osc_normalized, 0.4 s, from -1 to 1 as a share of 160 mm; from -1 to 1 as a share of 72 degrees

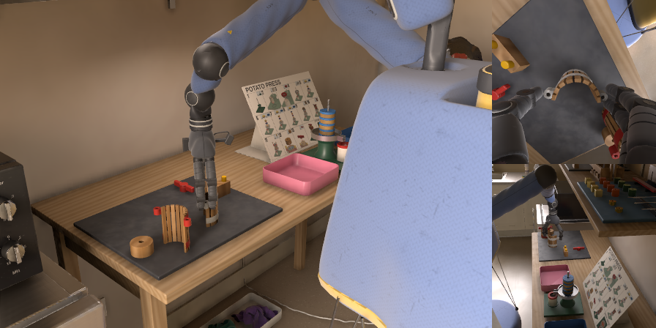R 570 166 102, -1 0 -100, -86 50 1, 113, tips 0 -68 178, 15 67 179, -15 67 179. Base. Camera -376 844 645, 70 -61 -37, -66 -75 0

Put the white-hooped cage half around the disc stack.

[0.002, -0.001, -0.054, 0.000, 0.000, 0.000, -0.63, 0.000, -0.041, -0.007, 0.000, 0.033, -0.003, 0.000, 0.033, -0.003, 0.000, 0.000, 0.000]
